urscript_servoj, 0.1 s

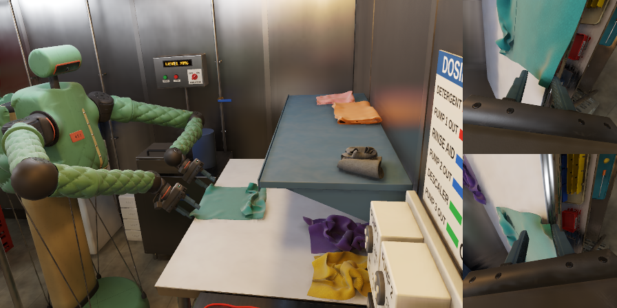R joints 94 45 -121 128 -162 63 9, 712 -124 925, 75 15 -65, -63 -13 -76, 43. L joints 63 48 -88 131 12 -85 -1, 686 135 928, 79 4 -61, -61 -3 -79, 43. Torso joints 717. Base. Camera 1308 -1341 1646, -30 89 -34, 95 30 -8
servoj([1.6353, 0.7919, -2.1053, 2.2299, -2.8202, 1.0970, 0.1524]) # right
rq_move(156) # right
servoj([1.1021, 0.8340, -1.5369, 2.2826, 0.2018, -1.4920, -0.0187]) # left
rq_move(155) # left
set_torso([0.717])
set_base([0.000, 0.000, 0.0000])

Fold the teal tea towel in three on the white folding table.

servoj([1.6174, 0.7929, -2.1154, 2.2321, -2.8625, 1.1025, 0.1732]) # right
rq_move(190) # right
servoj([1.0857, 0.8322, -1.5493, 2.2812, 0.1652, -1.4913, -0.0084]) # left
rq_move(190) # left
set_torso([0.724])
